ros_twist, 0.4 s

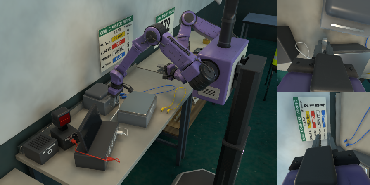R 447 -84 223, 94 -31 -12, -16 -11 -98, 24. L 566 262 107, 19 1 -98, 4 -100 0, 16. Base. Camera -252 1326 992, 44 -73 -52, -85 -52 1

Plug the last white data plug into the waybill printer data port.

right_twist: {linear: {x: 0.000, y: 0.000, z: 0.000}, angular: {x: 0.00, y: 0.00, z: 0.00}}
right_gripper: {position: 0.024}
left_twist: {linear: {x: 0.003, y: 0.000, z: -0.003}, angular: {x: 0.00, y: -0.01, z: 0.00}}
left_gripper: {position: 0.000}
cmd_vel: {linear: {x: 0.000, y: 0.000}, angular: {z: 0.000}}
